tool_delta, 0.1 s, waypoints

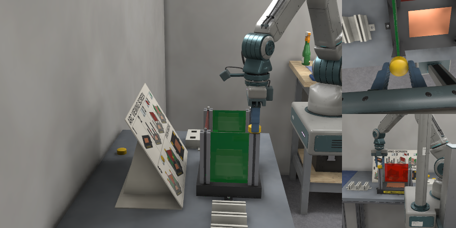R 231 402 1175, 0 100 0, 12 0 99, 34. Base. Camera 619, 0 30 96, 100 2 0

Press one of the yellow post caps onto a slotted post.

R500499504500500500490 B501500500
